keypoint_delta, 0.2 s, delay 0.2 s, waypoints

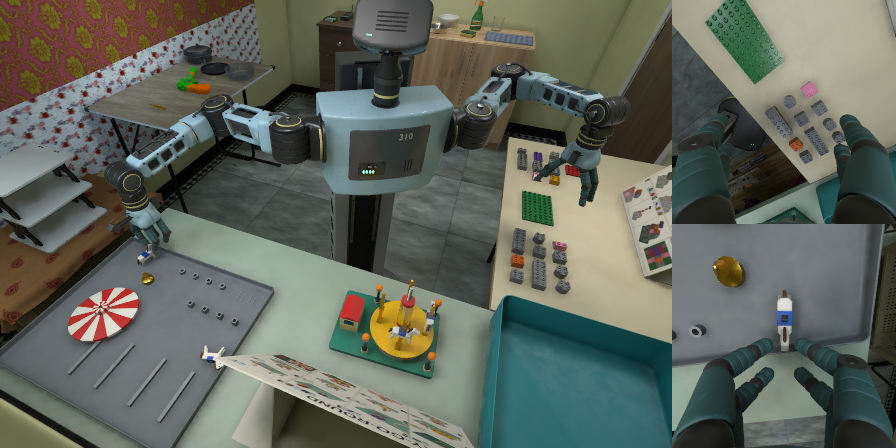R -518 739 709, 0 100 0, -86 0 51, 21, tips 19 -19 131, 19 19 131, -19 19 131, -19 -19 131. L 639 597 785, -1 100 -1, 54 0 -84, 112, tips 19 66 131, 19 -66 131, -19 -66 131, -19 66 131. Base. Camera 1575, 0 69 73, 100 -1 0

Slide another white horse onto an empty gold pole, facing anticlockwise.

R500500499490501507509501496t500506500i500496500m500495500r500506500 L500500500501501500501500500t500500500r500500500 B500500500
